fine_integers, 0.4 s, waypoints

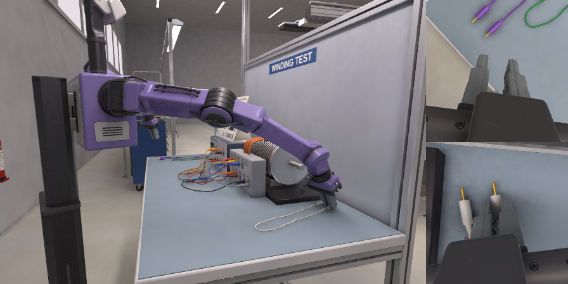R 632 -609 20, 50 -6 -86, -11 -99 0, 11. L 465 467 166, 33 10 -94, 30 -96 0, 22. Base. Camera -161 -993 351, 59 79 -14, 80 -60 -1
63157,-60947,1967,29993,-1688,8096,1136,46530,46694,16587,-30107,-4564,-5285,2226,0,0,0

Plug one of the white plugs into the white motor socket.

61076,-61256,5566,29969,-1820,8088,26,46532,46686,16591,-30108,-4564,-5290,2226,-17,1,-1
